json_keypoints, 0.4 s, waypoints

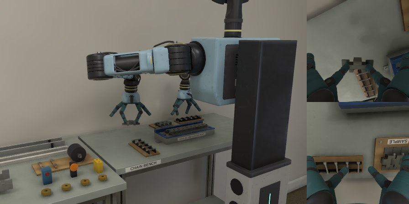R 530 -158 67, 0 0 -100, 3 100 0, 112, tips 19 -92 115, 19 92 115, -19 32 132, -19 -30 131. L 481 200 100, 9 -3 -100, -38 -92 -1, 112, tips 19 92 115, 19 -91 115, -19 -27 134, -19 26 134. Base. Camera -739 828 483, 83 -51 -22, -52 -85 1
{"right": {"points": [530.5, -158.8, 187.2, 528.0, -224.2, 67.0, 532.1, -92.5, 67.5], "thumb": [18.6, -92.1, 115.2], "index": [18.6, 91.8, 115.0], "middle": [-18.6, 31.8, 131.6], "ring": [-18.6, -30.0, 131.0]}, "left": {"points": [469.9, 203.4, 219.7, 455.4, 139.3, 99.7, 505.9, 260.9, 100.8], "thumb": [18.6, 92.3, 114.7], "index": [18.6, -91.3, 115.3], "middle": [-18.6, -27.2, 133.6], "ring": [-18.6, 25.6, 133.6]}, "base": [0.0, 0.0, 0.000]}

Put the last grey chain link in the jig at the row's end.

{"right": {"points": [530.5, -158.9, 187.2, 528.0, -224.2, 66.9, 532.1, -92.6, 67.5], "thumb": [18.6, -92.2, 114.7], "index": [18.6, 91.8, 115.5], "middle": [-18.6, 32.1, 131.6], "ring": [-18.6, -30.1, 130.9]}, "left": {"points": [440.7, 170.3, 225.4, 405.3, 114.9, 105.4, 493.1, 213.0, 106.4], "thumb": [18.6, 92.0, 114.7], "index": [18.6, -91.4, 114.9], "middle": [-18.6, -12.5, 130.5], "ring": [-18.6, 11.0, 130.3]}}
